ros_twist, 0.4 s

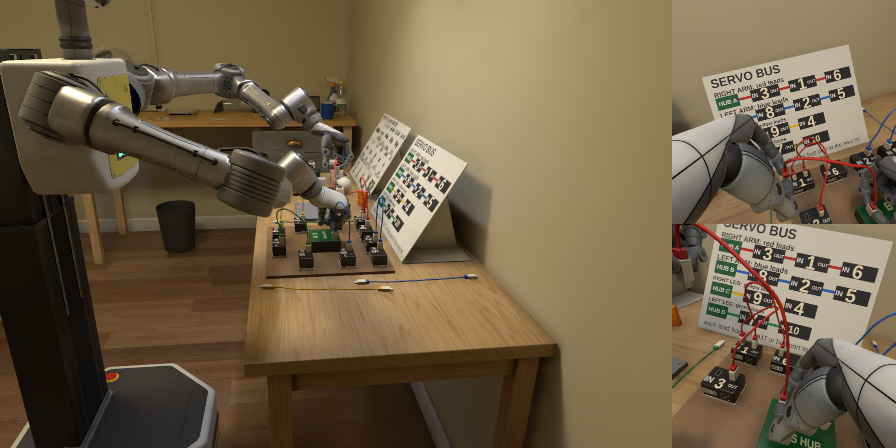R 634 66 821, 1 41 -91, 100 -6 -2, 0, tips 18 39 122, 19 63 123, 7 48 68, -11 46 60. L 662 194 949, 1 -41 -91, -100 -6 1, 0, tips 18 -39 122, 19 -62 123, 7 -49 68, -11 -46 60. Base. Camera 488 -1171 1285, 12 93 -35, 99 -12 1

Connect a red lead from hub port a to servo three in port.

right_twist: {linear: {x: -0.001, y: -0.001, z: -0.022}, angular: {x: 0.00, y: 0.00, z: -0.03}}
right_gripper: {position: 0.000}
right_thumb: {thumb_x: 0.000, thumb_y: 0.001, thumb_z: -0.002}
right_index: {index_x: 0.000, index_y: 0.000, index_z: 0.000}
right_middle: {middle_x: 0.000, middle_y: 0.000, middle_z: 0.000}
right_ring: {ring_x: 0.000, ring_y: 0.000, ring_z: 0.000}
left_twist: {linear: {x: 0.000, y: 0.000, z: 0.000}, angular: {x: 0.00, y: 0.00, z: 0.00}}
left_gripper: {position: 0.001}
left_thumb: {thumb_x: 0.000, thumb_y: 0.000, thumb_z: 0.000}
left_index: {index_x: 0.000, index_y: 0.000, index_z: 0.000}
left_middle: {middle_x: 0.000, middle_y: 0.000, middle_z: 0.000}
left_ring: {ring_x: 0.000, ring_y: 0.000, ring_z: 0.000}
cmd_vel: {linear: {x: 0.000, y: 0.000}, angular: {z: 0.000}}
